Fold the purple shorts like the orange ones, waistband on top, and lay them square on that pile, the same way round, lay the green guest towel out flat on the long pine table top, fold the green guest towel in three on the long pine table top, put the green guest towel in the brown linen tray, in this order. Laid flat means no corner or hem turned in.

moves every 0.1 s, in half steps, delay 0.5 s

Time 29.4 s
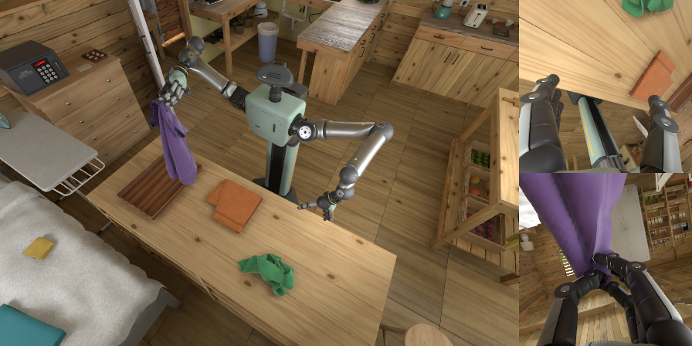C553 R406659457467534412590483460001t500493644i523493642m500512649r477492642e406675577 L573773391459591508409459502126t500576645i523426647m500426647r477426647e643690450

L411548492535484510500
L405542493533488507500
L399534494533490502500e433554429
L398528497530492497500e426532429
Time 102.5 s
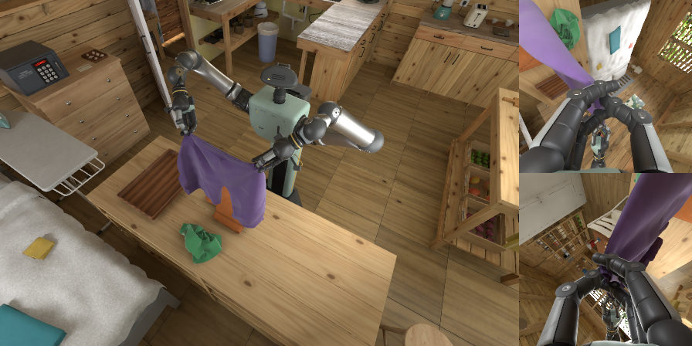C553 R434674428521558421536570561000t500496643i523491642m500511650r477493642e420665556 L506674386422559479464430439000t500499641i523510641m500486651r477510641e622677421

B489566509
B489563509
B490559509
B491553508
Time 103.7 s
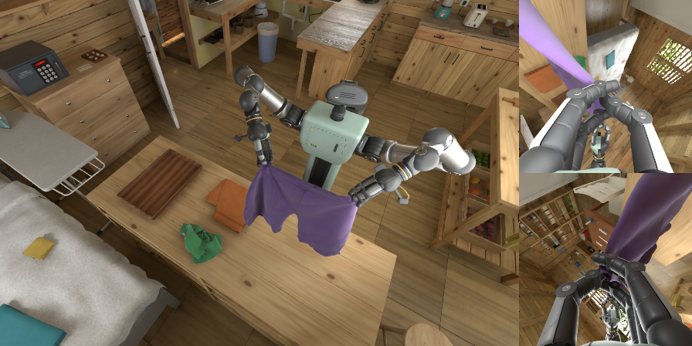C553 R512674389526558423531570564000t500496643i523491642m500511650r477493642e486665517 L587674352423558474468430436000t500499641i523510641m500486651r477510641e697676397

hold
hold
L505498502
hold
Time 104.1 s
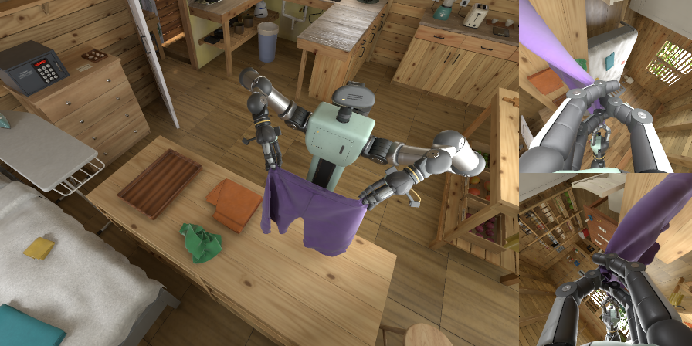C553 R517674386527558423531570564000t500496643i523491642m500511650r477493642e491665514 L593674350423558473469430436000t500499641i523510641m500486651r477510641e703676395

hold
hold
hold
hold
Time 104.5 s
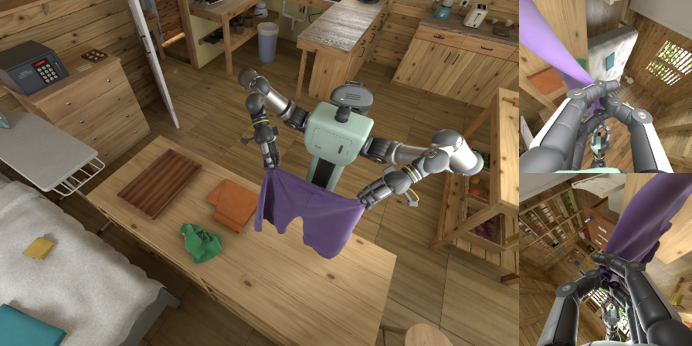C553 R516674387527558423531570564000t500496643i523491642m500511650r477493642e491665514 L592674350423558473469430436000t500499641i523510641m500486651r477510641e703677395

hold
hold
hold
hold
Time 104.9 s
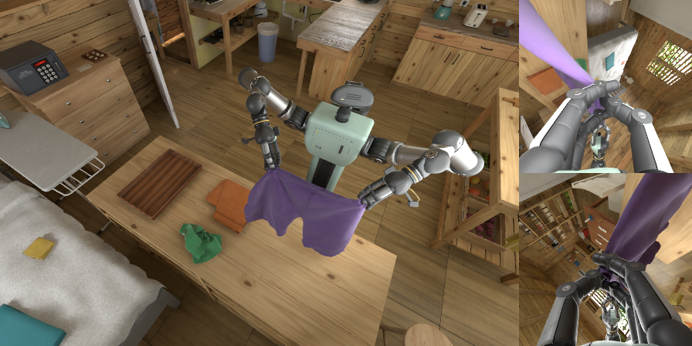C553 R517674387527558423531570564000t500496643i523491642m500511650r477493642e492665513 L592674350423558473469430436000t500499641i523510641m500486651r477510641e703677395

hold
hold
hold
hold
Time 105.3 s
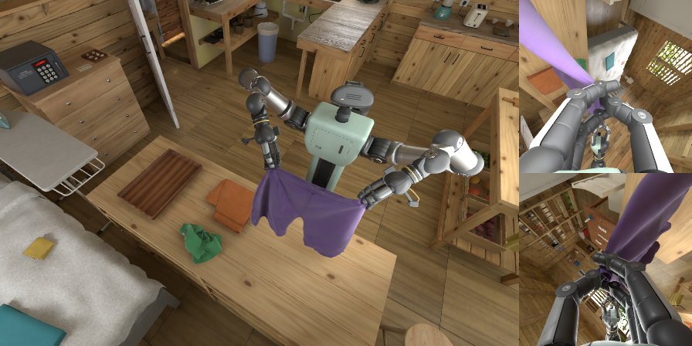C553 R517674387527558423531570564000t500496643i523491642m500511650r477493642e492665514 L592674350423558473469430436000t500499641i523510641m500486651r477510641e703677395

hold
hold
hold
hold
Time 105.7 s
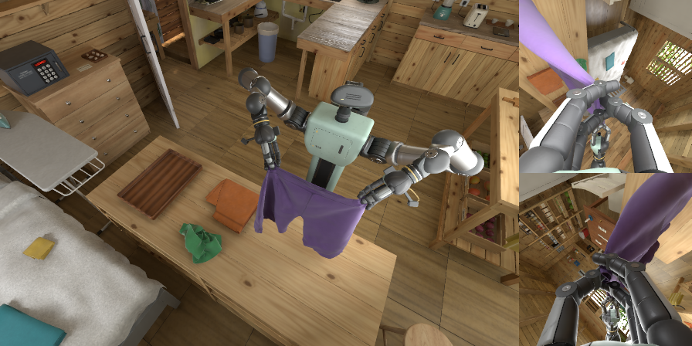C553 R517674387527558423531570564000t500496643i523491642m500511650r477493642e491665514 L592674350423558473469430436000t500499641i523510641m500486651r477510641e703677395

hold
hold
hold
hold
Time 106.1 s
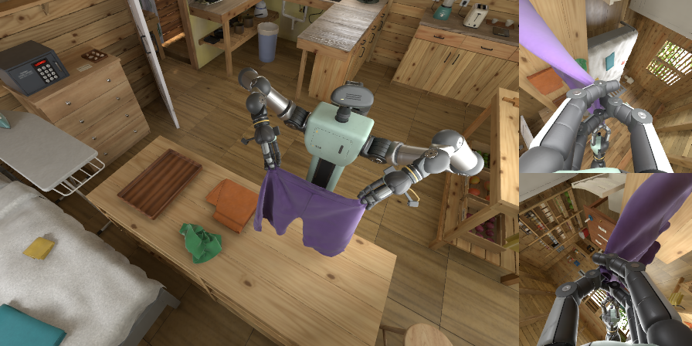C553 R517674387527558423531570564000t500496643i523491642m500511650r477493642e491665514 L592674350423558473469430436000t500499641i523510641m500486651r477510641e703677395

hold
hold
hold
hold
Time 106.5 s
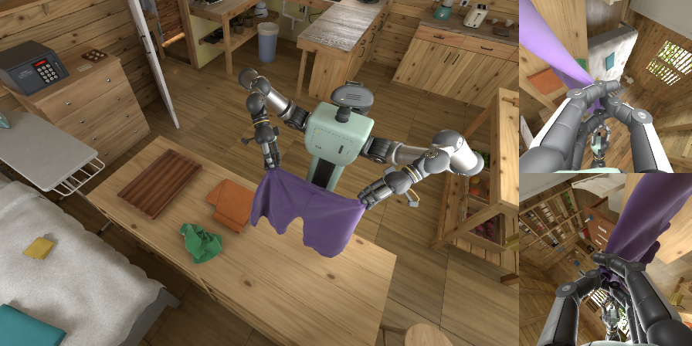C553 R517674387527558423531570564000t500496643i523491642m500511650r477493642e491665514 L592674350423558473469430436000t500499641i523510641m500486651r477510641e703677395

hold
hold
hold
hold
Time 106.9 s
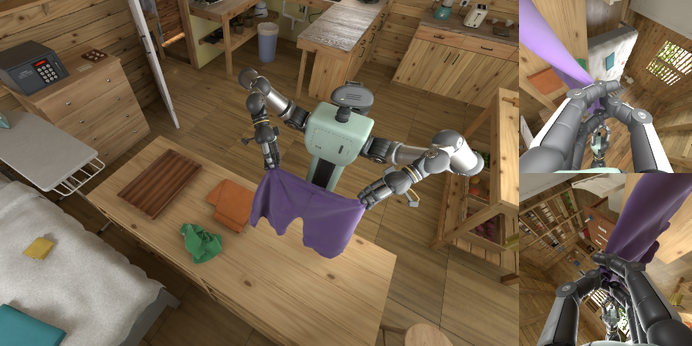C553 R517674387527558423531570564000t500496643i523491642m500511650r477493642e492665514 L592674350423558473469430436000t500499641i523510641m500486651r477510641e703677395

hold
hold
hold
hold
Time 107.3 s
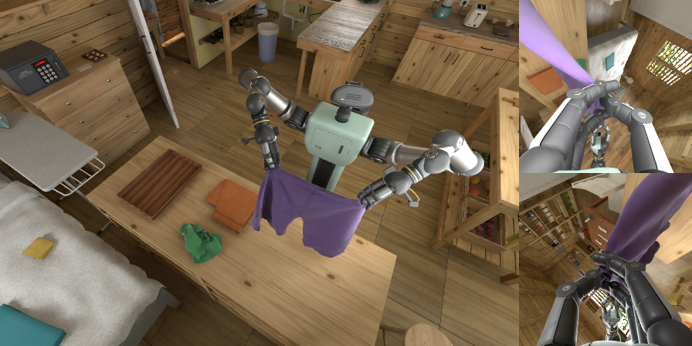C553 R517674387527558423531570564000t500496643i523491642m500511650r477493642e492665514 L592674350423558473469430436000t500499641i523510641m500486651r477510641e703677395

hold
hold
hold
hold
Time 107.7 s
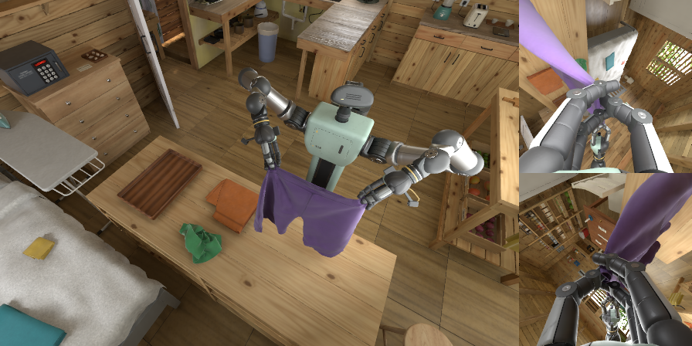C553 R517674387527558423531570564000t500496643i523491642m500511650r477493642e492665514 L592674350423558473469430436000t500499641i523510641m500486651r477510641e703677395

hold
hold
hold
hold
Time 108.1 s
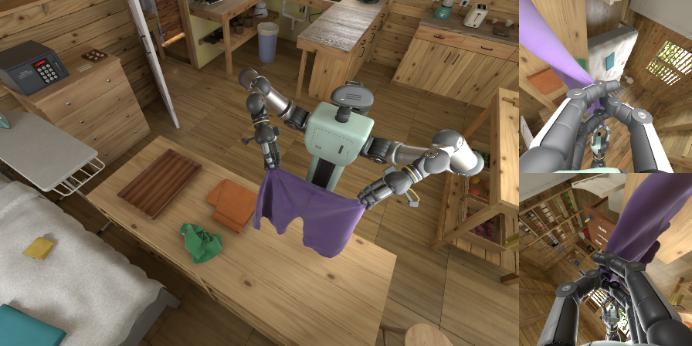C553 R517674387527558423531570564000t500496643i523491642m500511650r477493642e492665514 L592674350423558473469430436000t500499641i523510641m500486651r477510641e703677395

hold
hold
hold
hold
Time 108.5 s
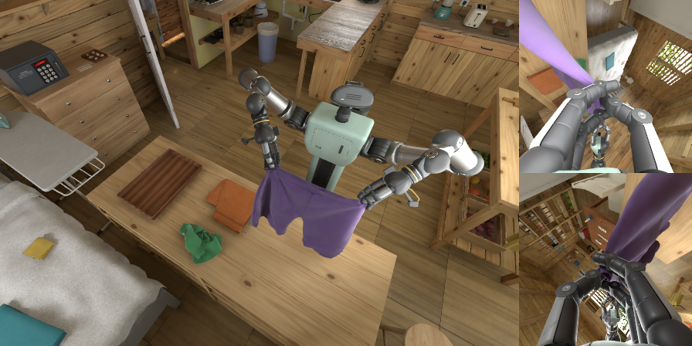C553 R517674387527558423531570564000t500496643i523491642m500511650r477493642e491665514 L592674350423558473469430436000t500499641i523510641m500486651r477510641e703677395

hold
hold
hold
hold
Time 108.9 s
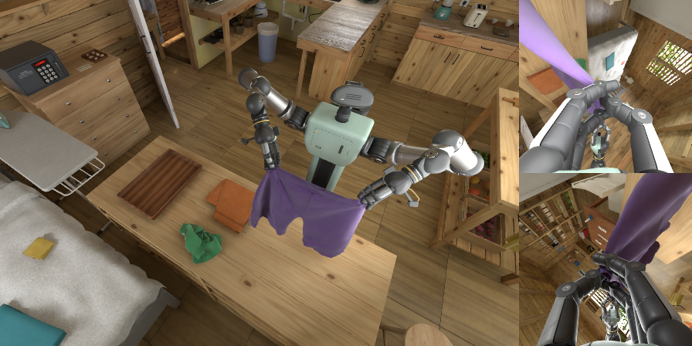C553 R517674387527558423531570564000t500496643i523491642m500511650r477493642e492665514 L592674350423558473469430436000t500499641i523510641m500486651r477510641e703677395

hold
hold
hold
hold
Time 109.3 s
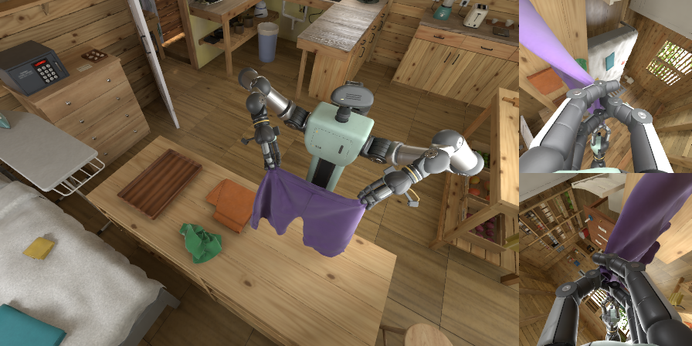C553 R517674387527558423531570564000t500496643i523491642m500511650r477493642e492665514 L592674350423558473469430436000t500499641i523510641m500486651r477510641e703677395

hold
hold
hold
hold
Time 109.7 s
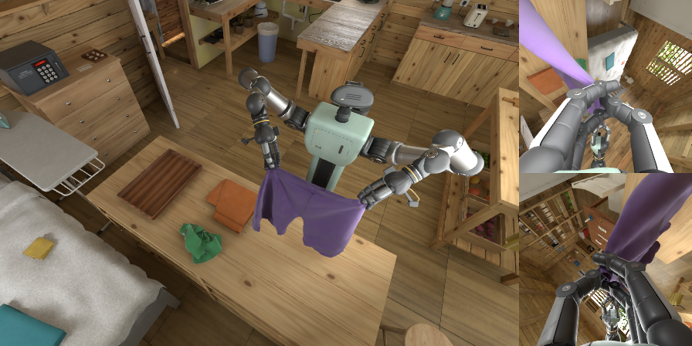C553 R517674387527558423531570564000t500496643i523491642m500511650r477493642e492665514 L592674350423558473469430436000t500499641i523510641m500486651r477510641e703677395

hold
hold
hold
hold
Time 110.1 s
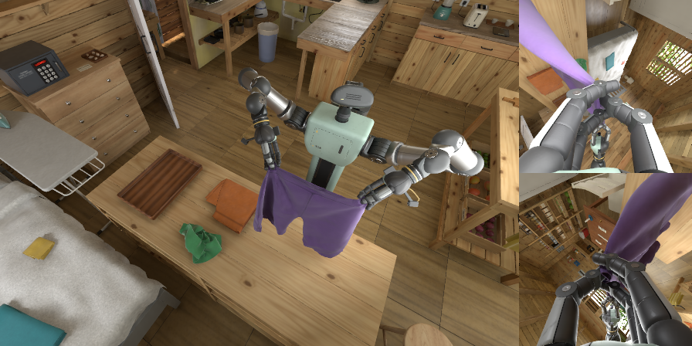C553 R517674387527558423531570564000t500496643i523491642m500511650r477493642e492665514 L592674350423558473469430436000t500499641i523510641m500486651r477510641e703677395

hold
hold
hold
hold
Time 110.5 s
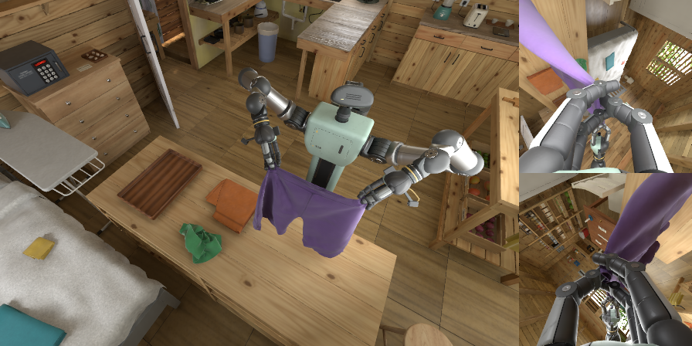C553 R517674387527558423531570564000t500496643i523491642m500511650r477493642e492665514 L592674350423558473469430436000t500499641i523510641m500486651r477510641e703677395

hold
hold
hold
hold
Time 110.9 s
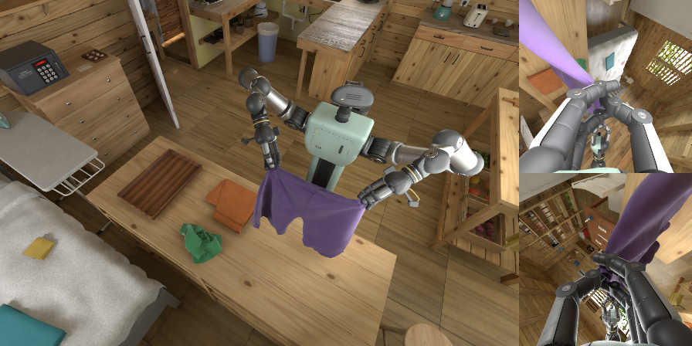C553 R517674387527558423531570564000t500496643i523491642m500511650r477493642e492665514 L592674350423558473469430436000t500499641i523510641m500486651r477510641e703677395

hold
hold
R501498493 L501498490
R503500480498502501500 L503498476497500499500
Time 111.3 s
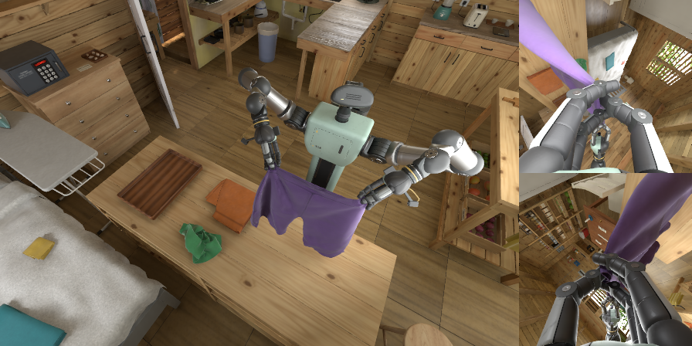C553 R517674387527558423531570564000t500496643i523491642m500511650r477493642e492665514 L592674350423558473469430436000t500499641i523510641m500486651r477510641e703677395

R504500466497504504500 L502500458496500500500
R504500454496506505500 L500500443494500501500
R504500450494506506500 L502500437494500501500
R504502450496504505500 L501500440494500501500
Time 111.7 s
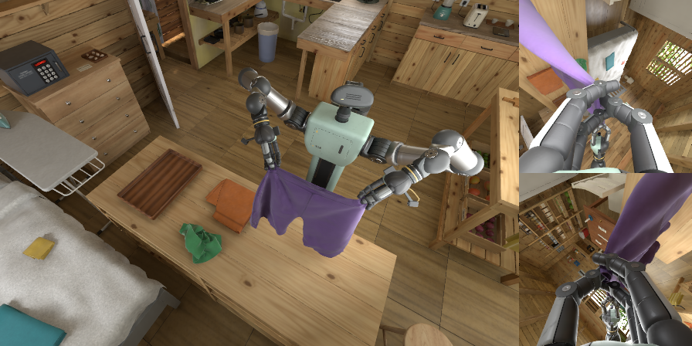C553 R517674387527558423531570564000t500496643i523491642m500511650r477493642e492665514 L592674350423558473469430436000t500499641i523510641m500486651r477510641e703677395

R502500451495504503500 L498502442492500502500
R498502451493506504500 L496502443492500502500
R496502452494506506500 L495504441494500501500
R495504450494506506500 L495504441494500501500
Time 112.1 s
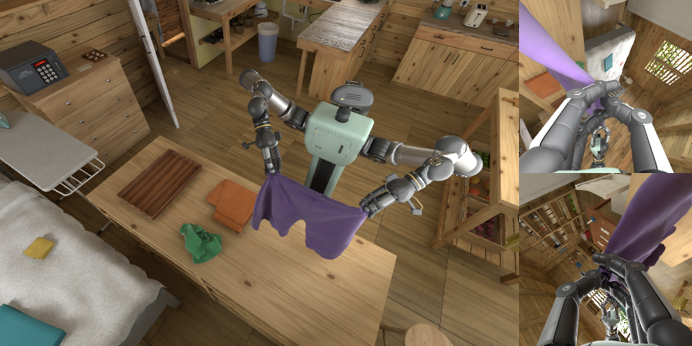C553 R517674379524557422531572562000t500496643i523491642m500511650r477493642e493663508 L592674341423557472469428438000t500499641i523510641m500486651r477510641e700676393

R495506450494506506500 L492504440492500502500
R493508451495506503500 L490504441492500502500e470496487
R489506451495506503500 L487506443492500502500
R485506453494506506500e520502457 L484506447492500502500
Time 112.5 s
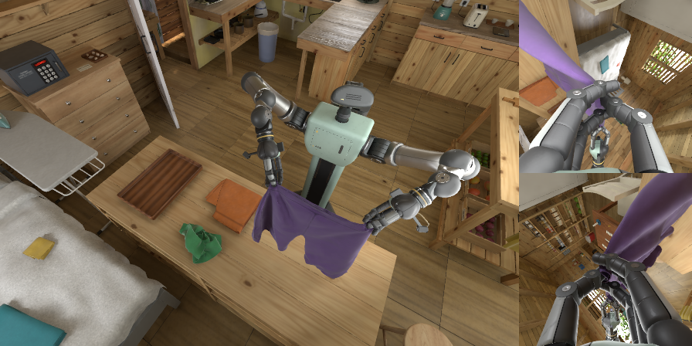C553 R517675367519555419531575558000t500496643i523491642m500511650r477493642e496662499 L591675327422555470469425442000t500499641i523510641m500486651r477510641e696676390

R484506451494506506500 L482508446492500502500
R482508451494506506500 L481508444492498502500
R480510452494506506500 L476510445491498500500
R477512454494506506500 L474514448491496500500
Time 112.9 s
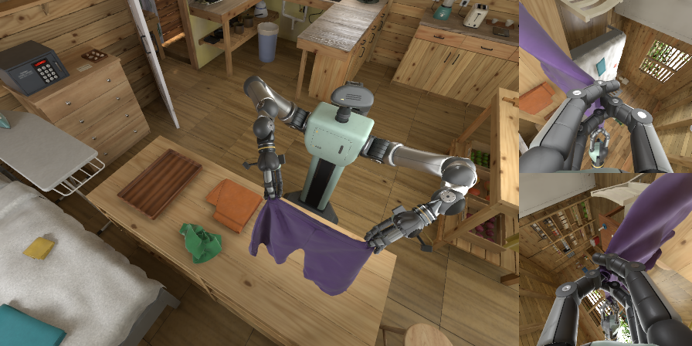C553 R516677355514553417530578555000t500496643i523491642m500511650r477493642e499662489 L589677313421553468469422445000t500499641i523510641m500485651r477510641e690676387

R476516452494504506500 L473518451492496502500
R475522455494504506500 L475522455492496502500
R476526456494504506500 L475524455492494502500
R475528459494504506500 L474526457492494502500
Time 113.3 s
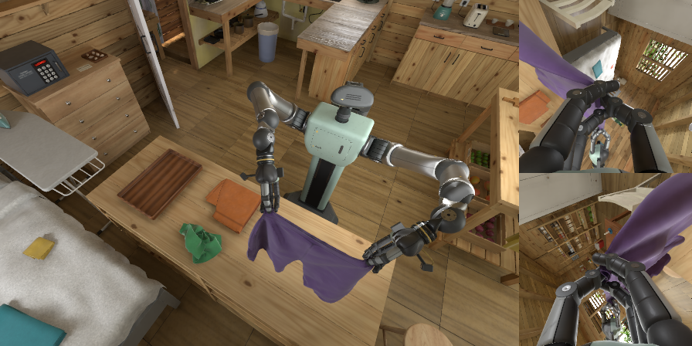C553 R513679343508551414529581551000t500496643i523491642m500511650r477493642e504662480 L585679300421550466470419450000t500499641i523510641m500485651r477511641e682676384

R473532460494504506500 L473530460494496501500
R469532460493504504500 L473532464494496501500
R469534460495504503500 L472532465492496502500
R471532464496504505500 L472530465492496502500
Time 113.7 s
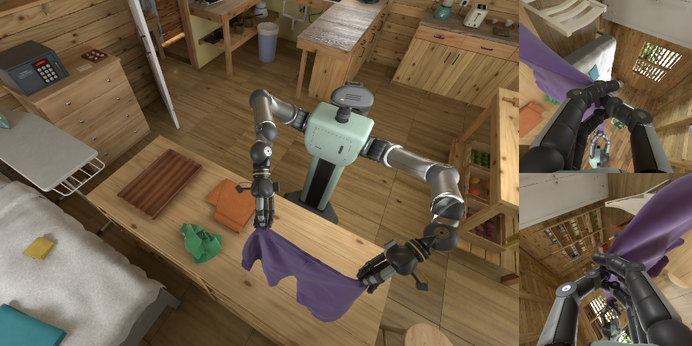C553 R507684331503548413528584547000t500496643i523491642m500511650r477493642e506666471 L579684288421548462472416453000t500499641i523510641m500485651r477511641e672678380

R478524473496504505500 L477526471494496501500
R482516485 L483518482
R489506497497502502500 L493506495
R496498505
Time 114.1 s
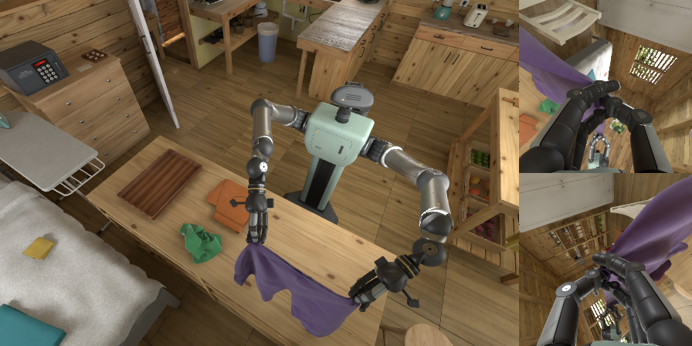C553 R501691321499545411525586543000t500496643i523491642m500511651r477493642e507672462 L573691278422545457474414456000t500499641i523510641m500485651r477511641e664682376

L502496508
hold
hold
hold
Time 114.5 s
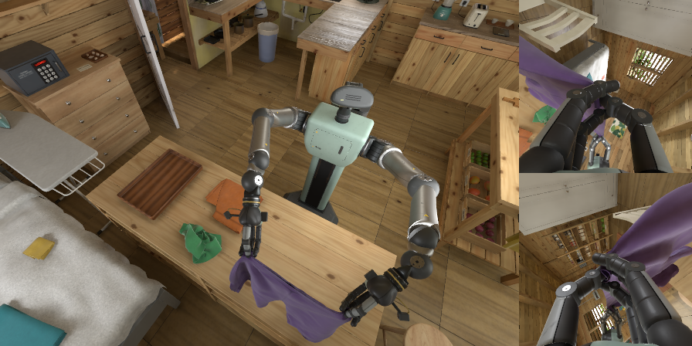C553 R496697314496544410524588541000t500496643i523491642m500511651r477493642e509678456 L568697271422543454476412459000t500499641i523510641m500485651r477511641e657687374

hold
hold
hold
hold
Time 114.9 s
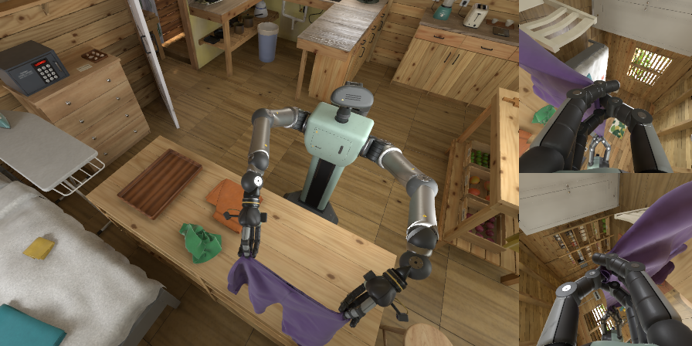C553 R496697314495542410524588540000t500496643i523491642m500511651r477493642e509678456 L568697271422543454476412459000t500499641i523510641m500485651r477511641e657687374

hold
hold
hold
hold
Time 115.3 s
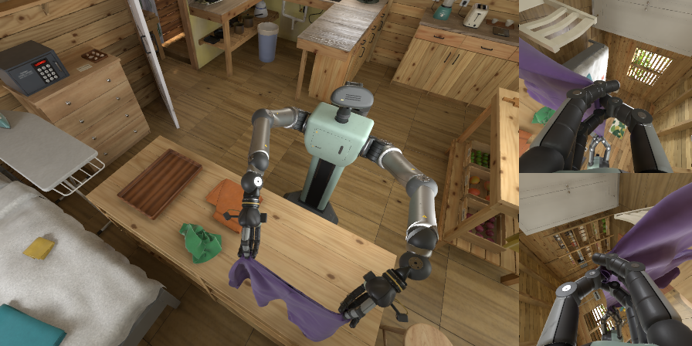C553 R496697313495543410524588540000t500496643i523491642m500511651r477493642e509678456 L567697270422543454476412459000t500499641i523510641m500485651r477511641e657687374

R505512513 L505510513
R510526522502500499500e486498512 L510526522
R514540533503500498500 L519542531502498499500
R519550542 L524554539503500498500
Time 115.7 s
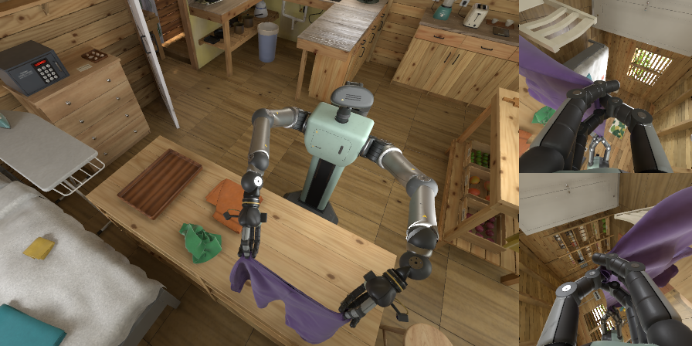C553 R496697314495542410524588540000t500496643i523491642m500511651r477493642e509678456 L567697270422543454476412459000t500499641i523510641m500485651r477511641e657687374

R523558546503500496500 L526558543503500496500
R526558547503500496500 L525558545503500496500
R525560550505500497500 L524560548505500497500
R524558551507500496500e480504522 L526560552507500496500e551520509
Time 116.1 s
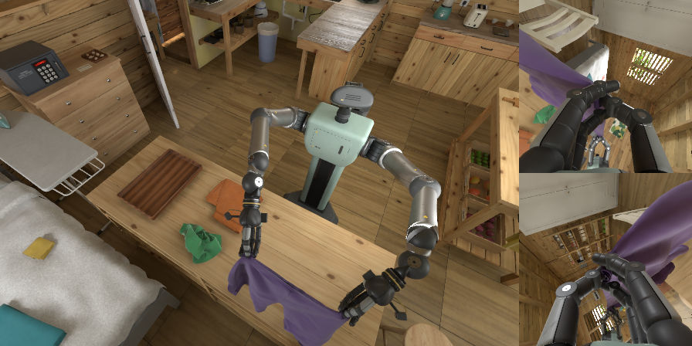C553 R496700315495543410524588541000t500496643i523491642m500511651r477493642e507677458 L568700272423543453476412459000t500499641i523510641m500485651r477511641e662688373

R523556549507500496500 L528558551507500496500
R524554548505500497500 L528554551505500497500
R525554550505498497500 L528552551505500497500
R528554551507498496500 L531550551507500496500
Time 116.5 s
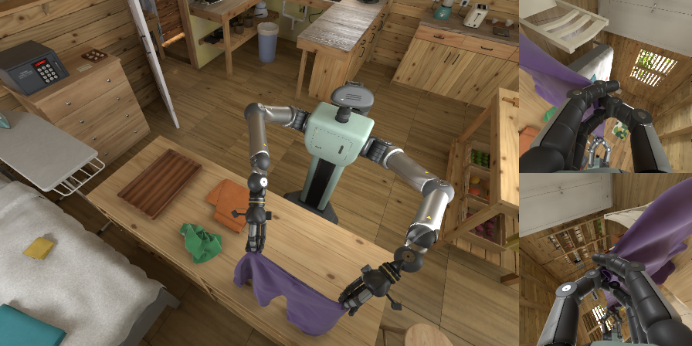C553 R502713324496545411526587543000t500496643i523491642m500511651r477493642e499677465 L574713280424545454474413457000t500499641i523510641m500485651r477511641e677693373

R527552553507500496500 L530548554507502496500
R527550553505500497500e487504514 L529548557506502494500
R530550554505500497500 L530550559506500494500
R530548554507500496500 L530550559507500496500
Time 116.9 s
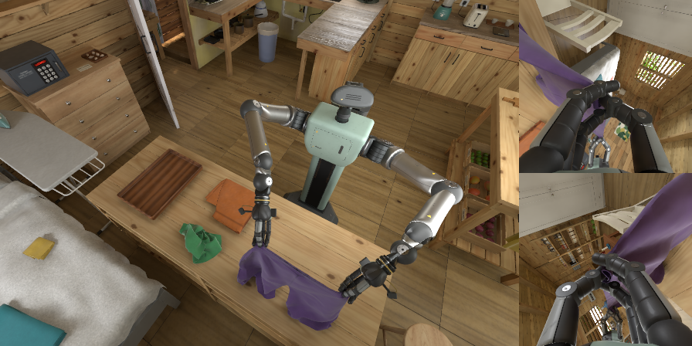C553 R507725334497549413528584546000t500496643i523491642m500511651r477493642e495678471 L579726290425549456473416454000t500499641i523510641m500485651r477511641e689698376

R530548554506500494500 L530550554507500496500
R529548552504500495500 L530548550505500497500
R528550555507500496500 L528548551505500497500
R527550556507500496500e492506507 L527548549507500496500e527516519
